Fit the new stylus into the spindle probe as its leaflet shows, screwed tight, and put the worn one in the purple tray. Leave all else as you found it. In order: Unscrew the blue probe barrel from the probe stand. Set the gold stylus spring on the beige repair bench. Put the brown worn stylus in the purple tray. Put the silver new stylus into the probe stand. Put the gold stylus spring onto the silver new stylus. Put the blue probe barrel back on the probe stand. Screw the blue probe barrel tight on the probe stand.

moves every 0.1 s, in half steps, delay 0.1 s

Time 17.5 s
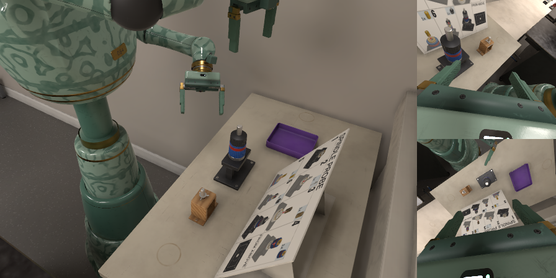C542 R525578418500600500572500569110e471541373 L497644438502559420401490491110e430596508

hold
L503494500498500499500
L509488494495498496500
L517482490492494494500e505500504
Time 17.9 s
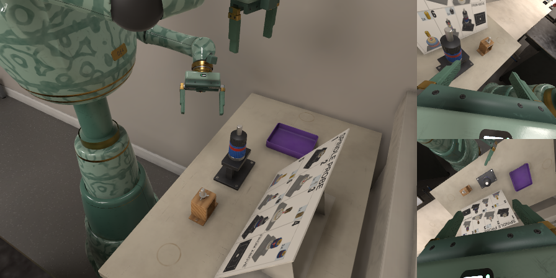C542 R525578418500600500572500569110e471541373 L497644438502559419401491491110e430596508

L525474486488492493500e508500509
L531464485484492491500e510500507
L537454483481490489500e511498506
L543446482477486488500e512498507
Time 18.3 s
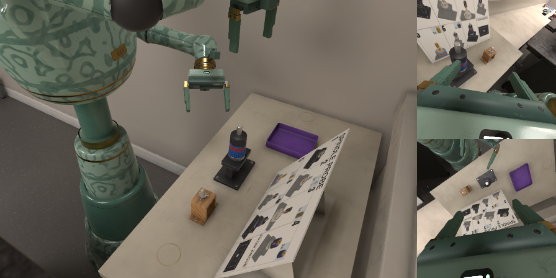C542 R525578417500600500572500569110e471541373 L502638435509552415401495487110e431596509

L549440484474482488500e511500508
L554432488471480489500e513500509
L559424491469478487500e517498510
L565416496467474488500e519498511
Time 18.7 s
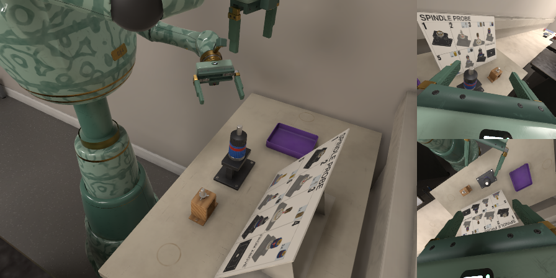C542 R525578417500600500572500569110e471541373 L513625431524533409403500475110e434596510

L569412504464470491500e520498510
L572412513464468496500e522496511
L576412521463466500500e524496511
L577416530463464503500e526496512
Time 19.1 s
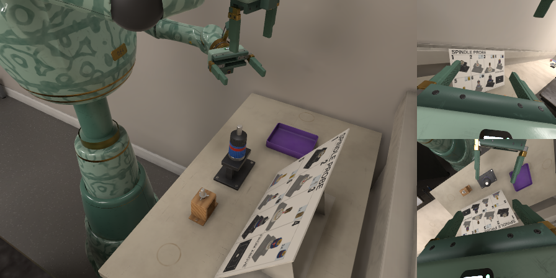C542 R525578418500600500572500569110e471540373 L529606432545507411411497455110e440595513

L579420538464462508500e527494510
L577430544465462514500e530494510
L574444547467462518500e532494511
L572460548471464523500
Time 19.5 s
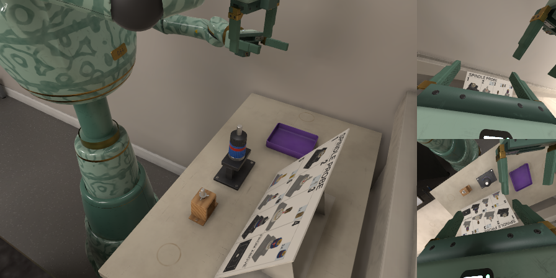C542 R525578418500600500572500569110e471541373 L547589440568488428427476435110e447593517

L567474547475466531500e536490509
L558492543478468536500e536486512
L546512536484472543500e536486512
L535522531488476546500e538486513
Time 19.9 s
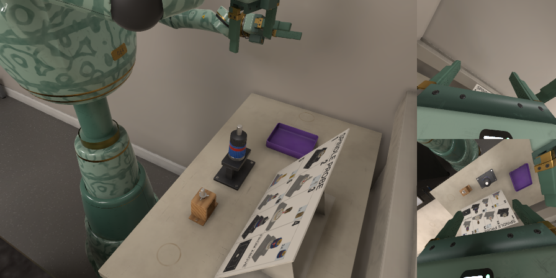C542 R525578417500600500572500569110e471540373 L561583450586494450454449427110e455591519

L522536521494482548500e537484514
L506544512498488550500e537482514
L492548507502492551500e535480516
L479548505508498550500e535478516
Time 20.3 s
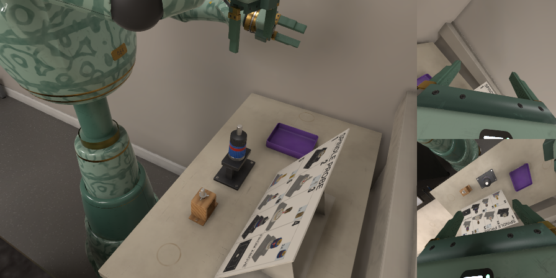C542 R525578418500600500572500569110e471541373 L567592455589528463491433426110e464586523

L469544505514504548500e535476516
L462538507520508547500e535474516
L459532512524512542500e534472518
L457522521527516537500e535470521
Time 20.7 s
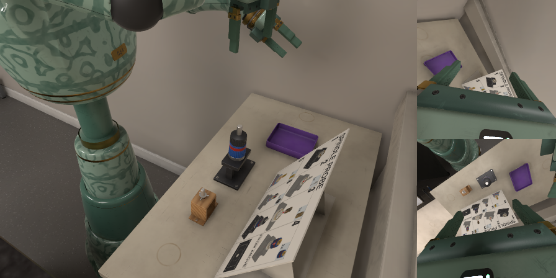C542 R525578418500600500572500569110e471540373 L561600457575558467510441420110e470583526

L460512530531518533500e535468521
L464502538534520528500e532466521
L468494543535522523500e530464520
L471488546533522519500e527464520
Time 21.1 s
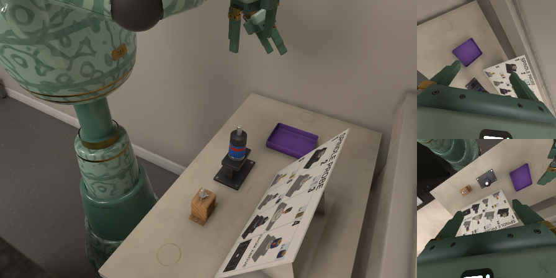C542 R525578418500600500572500569110e471541373 L552603463554580475511464408110e476576531

L478484546530520517500e523468519
L482482544528518513500e518470516
L486482539523516509500e515474513
L491482533518514509500e513478512
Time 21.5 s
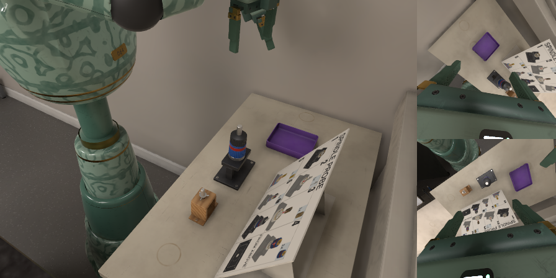C542 R525578418500600500572500569110e471540373 L547600474539591489498489401110e482567536

L493486527515512506500e511482508
L495488521512508504500e507486508
L496492512508504503500e503494502
L498496506
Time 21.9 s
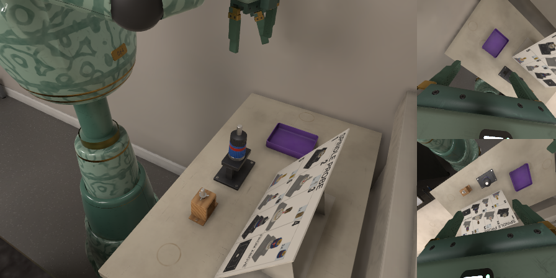C542 R525578418500600500572500569110e471541373 L545597479535594495491499400110e483564537

hold
L500500500500500500500
hold
hold
R498502499 L498502499e504496505
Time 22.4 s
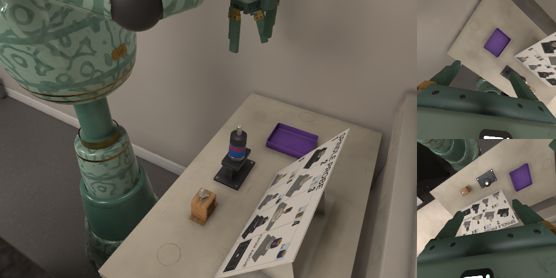C542 R525578418500600500572500569110e471541373 L545597480534594497490500401110e483564537

R498510499e504496491 L498510499e509490512
R500522500e506496485 L497522500e509496514
R500532500e505508486 L498532499e509506514
R498542499e504520488 L500540500e509516512
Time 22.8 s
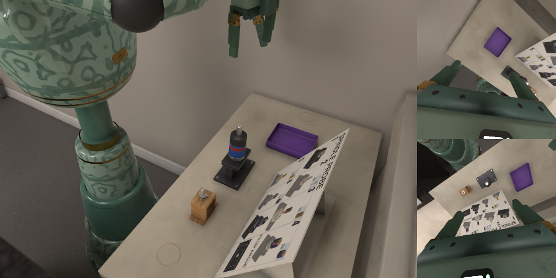C542 R525583418500600500572500569110e472541371 L545602480534594497490500400110e485564540

R498550499e503526490 L500548500e506522509
R499548502e502528494 L497548500e504526508
R499540502e504528495 L499540502e505528506
R498542499e504530495 L500542500e506530505
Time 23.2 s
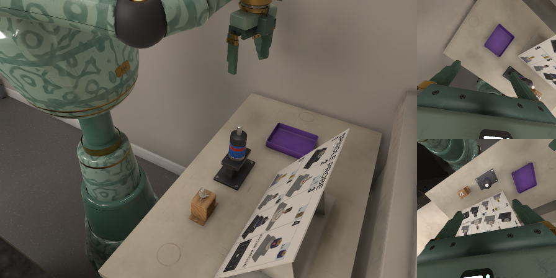C542 R525594418500600500572500569110e473548369 L545612480534594497490500400110e486570542

R498542499e504532495 L500542500e505532504
R498542499e504532495 L500540500e505532504
R500542500e504532495 L497542500e505532504
R500540500e504532498 L497542500e505534504
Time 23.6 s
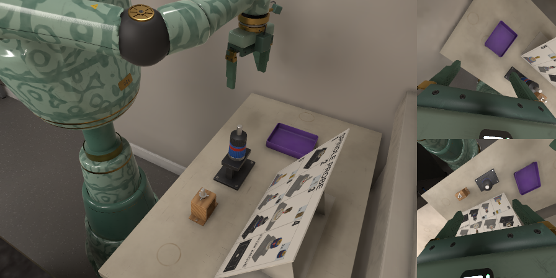C542 R525604417500600500573500569110e474555368 L545622480534594497490500401110e487577543

R498540499e504532495 L500540500e506534502
R497540500e504532495 L500538500e506532502
R500538500e504532498 L498538499e506532502
R500538500e505532496 L498540499e506534502
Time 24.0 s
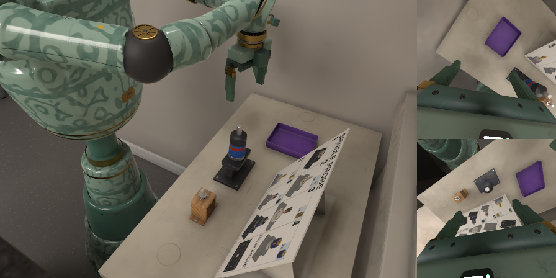C542 R525612418500600500572500569110e474560367 L545630480534594497490500400110e488582543

R498542499e505532496 L498542499e506536502
R498542499e505530494 L499540502e505534504
R498540499e506530495 L499540502e505532504
R497536500e506526495 L498536499e506530502
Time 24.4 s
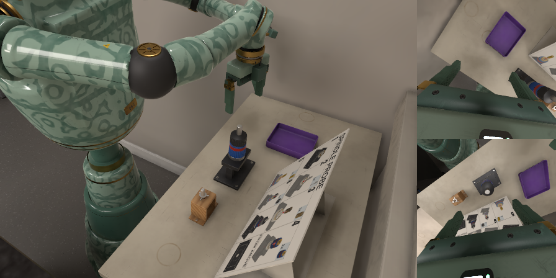C542 R525621417500600500572500569110e475567365 L545639480534594497490500400110e489590544

R500526500e506518495 L498526499e508526503
R498516499e505508496 L499516502e506516502
Re503496500 Le504502501
L498500499
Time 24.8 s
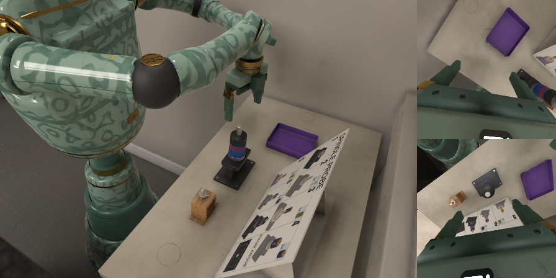C542 R525626417500600500573500569110e477572364 L545645480534594497490500401110e490596545

hold
hold
hold
E503500
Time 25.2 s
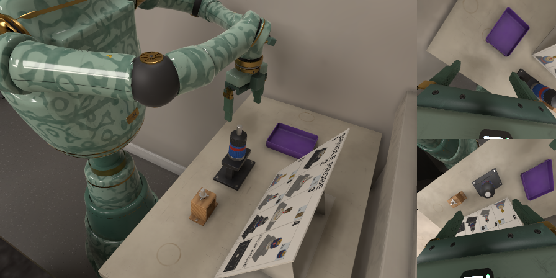C542 R525626417500600500573500569110e476571364 L545645480534594496490500401110e490595545

E519499
E549496
E583494
E611492
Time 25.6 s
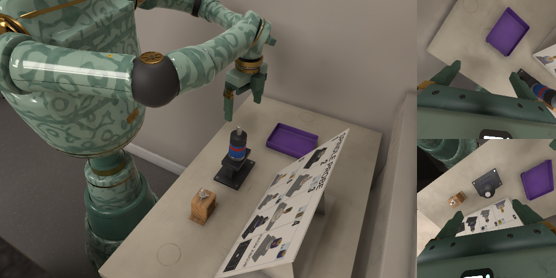C542 R525626417500600500573500569110e476571364 L545645480534594496490500401110e490595545

E628491
E631490
E619491
E593493
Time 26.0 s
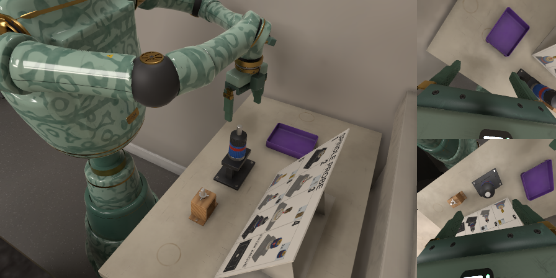C542 R525626417500600500573500569110e476571364 L545645480534594496490500401110e490595545

E558496
hold
hold
hold
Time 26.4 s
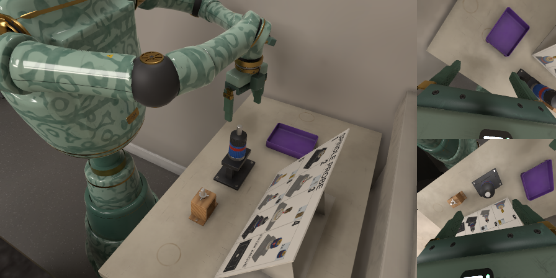C542 R525626417500600500573500569110e476571364 L545645480534594496490500401110e490595545

hold
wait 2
R498526508500510500483
R496554514500520500465
R494572516500528500500
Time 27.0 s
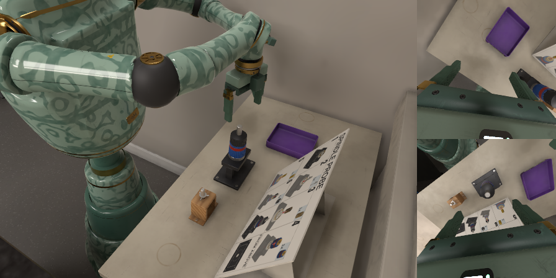C542 R525629418500600500575500567110e477572365 L545645480534594496490500401110e490595545

R494580516500532500494
R496576510500534500500
R498570502500536500500
R498568500500534498500
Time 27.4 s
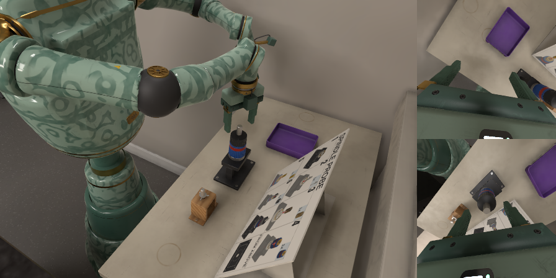C542 R524645421499600499588501547074e476581369 L545645480534594496490500401110e490595545

R500564500500530498492
R500552500502520500500
R498538500502510500500
R498520500
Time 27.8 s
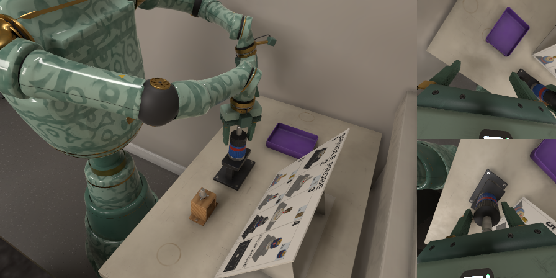C542 R524660421499600500596501527066e475588372 L545645480534594496490500401110e490595545

hold
hold
R500498500500500500475
hold
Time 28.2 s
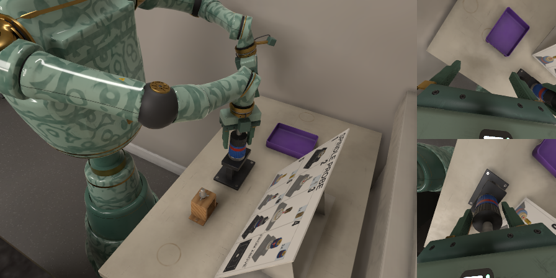C542 R524662421499600500597501525061e474590372 L545645480534594496490500401110e490595545

hold
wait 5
R496498500
R496496500
hold
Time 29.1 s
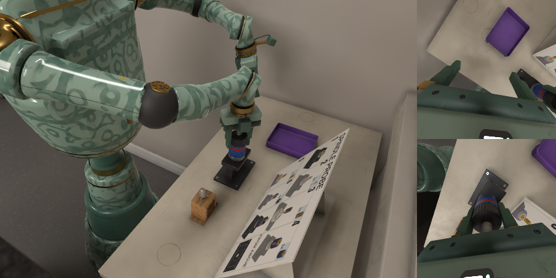C542 R524662421499600500597501525051e474590372 L545645480534594496490500401110e490595545

hold
R496496500500454500500
R496496498500408500500
R496496498500390500500
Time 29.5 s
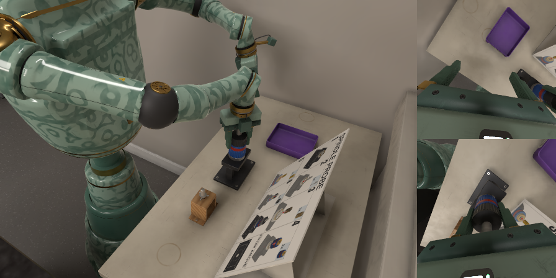C542 R524662421499600500593501538051e474590372 L545645480534594496490500401110e490595545

R496496498500390500500
R496496498500392500500
R498496498500392500500
R498496498500390500500
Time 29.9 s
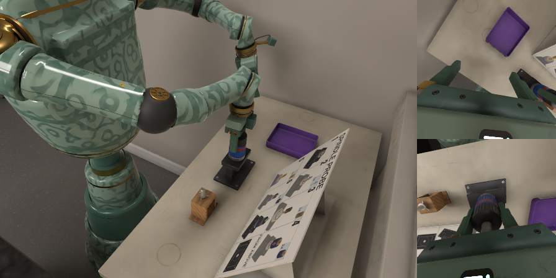C542 R524662421499600500535501594051e473593371 L545645480534594496490500401110e490595545

R498496498502392500500
R498496500502392500500
R500496500500392500500
R500496500500394500500
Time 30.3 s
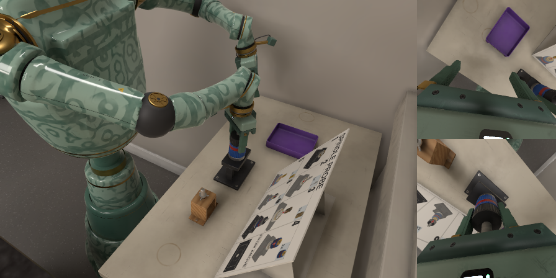C542 R524662420500600500453500588051e472595371 L545645480534594496490500401110e490595545

R500496500500394502500e498500500
R500496500500392502500
R500496502500392502500
R500496502500394502500
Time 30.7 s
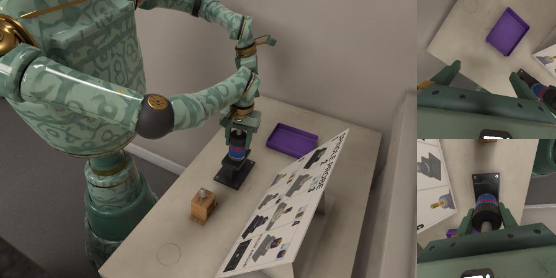C542 R524662420500600499401500515051e472597371 L545645480534594496490500401110e490595545

R500496502500392502500
R498496502500392502500
R498496502500392502500
R498496504500392502500
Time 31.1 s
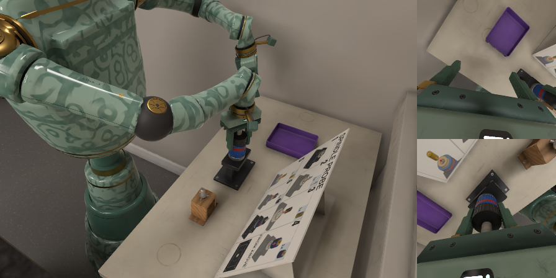C542 R525662420500600500416500446051e471598372 L545645480534594496490500401110e490595545

R498496504500392502500
R498496504500392502500e500496504
R498496504498392500500
R496496502498394500500
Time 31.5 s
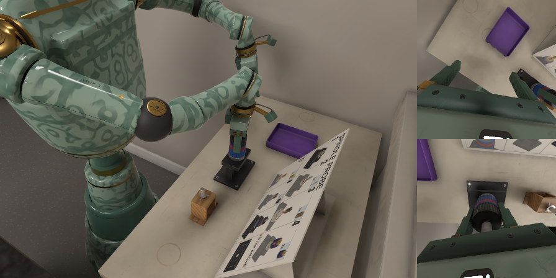C542 R525662421500600500494500400051e471599373 L545645480534594496490500401110e490595545

R496496502498394500500
R496496502498392500500
R496496502498400500514
R496496502498438500511
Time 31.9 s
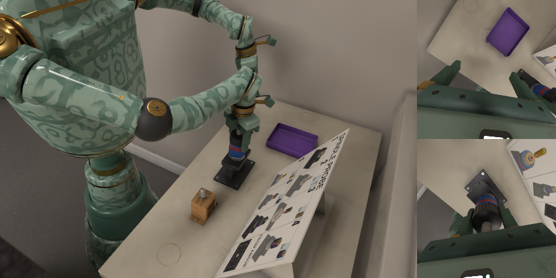C542 R525662421499600500569501427051e471600374 L545645480534594496490500401110e490595545

hold
R500498498500496500500
R500500498500508500500
R498500498500546500500
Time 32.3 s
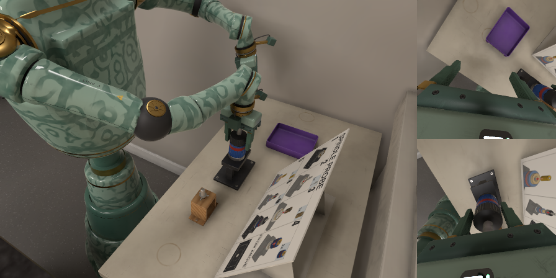C542 R524662421499600500581501442062e471600374 L545645480534594496490500401110e490595545

R496498498500584500500
R498498498500602500500
R498500498500604500500e504490496
R498500498500606500500
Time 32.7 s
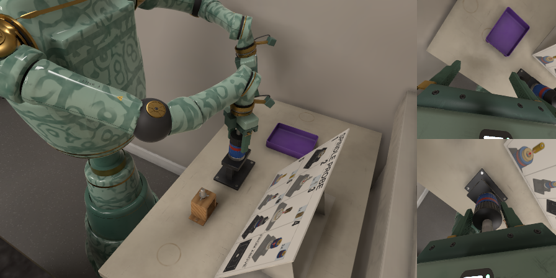C542 R524661421499600500539500408062e471600373 L545645480534594496490500401110e490595545

R500500498498604500500
R500500500500606500500
R500498500500606500500
R498498500500604500500
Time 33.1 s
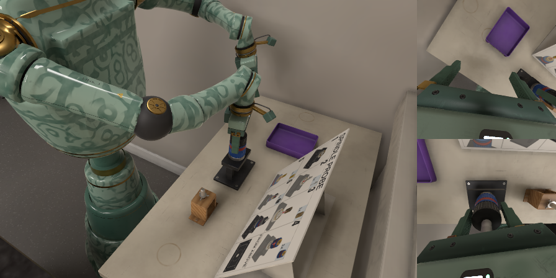C542 R524662421500600500460500408062e471598372 L545645480534594496490500401110e490595545

R498498500500604500500
R498500500500604500500
R500500500500604500500e506490498
R500500500500604500500
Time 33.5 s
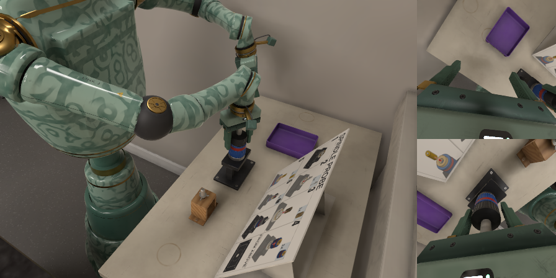C542 R524662421500600500406500466062e472597372 L545645480534594496490500401110e490595545

R500498498500604500500
R498498500500606502500
R498500500500604502500
R498500500500604500500
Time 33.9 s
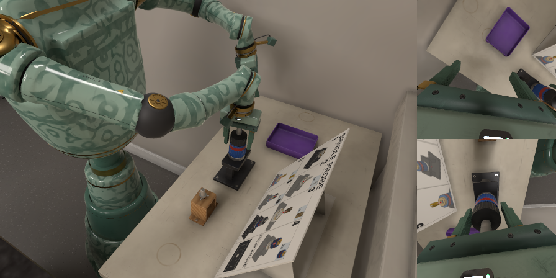C542 R524662421499600500415499553062e473595372 L545645480534594496490500401110e490595545

R498498500500604500500
R500498498500606500500
R500498500500606500500
R498500500500604500500e504486500
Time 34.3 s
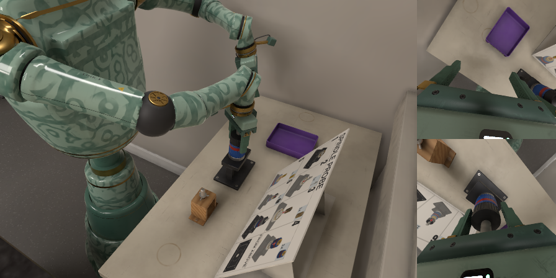C542 R524662421499600500480500598062e473594371 L545645480534594496490500401110e490595545

R498500500500604500500
R500498500500604500500
R500498500500598500500
R498500500500560500500
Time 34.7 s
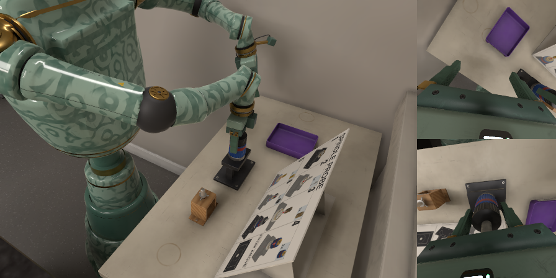C542 R524662421499600500549500587062e474592372 L545645480534594496490500401110e490595545

R498500500
R500498500500502500500
R500498500500500500479
hold
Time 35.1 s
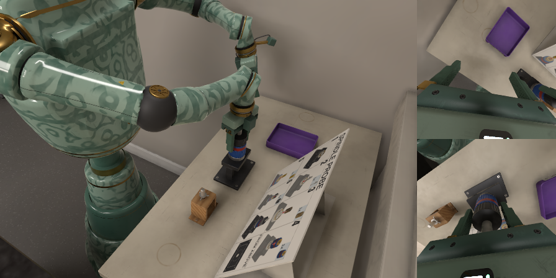C542 R524662421499600500570501571062e474591372 L545645480534594496490500401110e490595545

hold
hold
R498500500500492500500
R498500500500454500500
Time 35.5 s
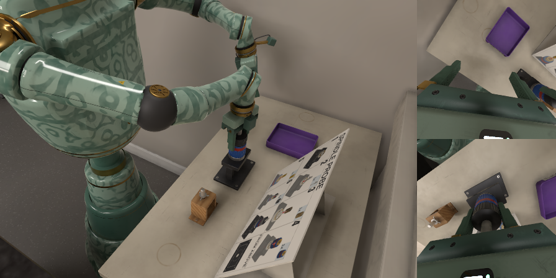C542 R524662421499600500570501571051e474591372 L545645480534594496490500401110e490595545

R498500500500414500500
R498498500500398500500
R498498500500396500500
R498498500500396500500
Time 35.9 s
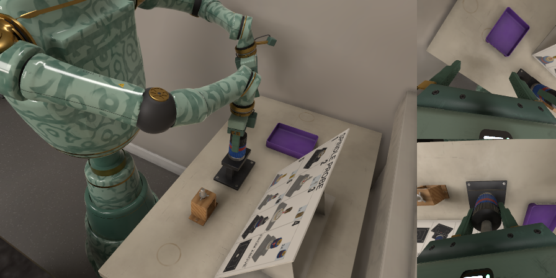C542 R524662421499600500513500599051e473593372 L545645480534594496490500401110e490595545

R500498500500396500500
R500498502500396500500
R498498502500396500500
R498498502500396500500e500502500
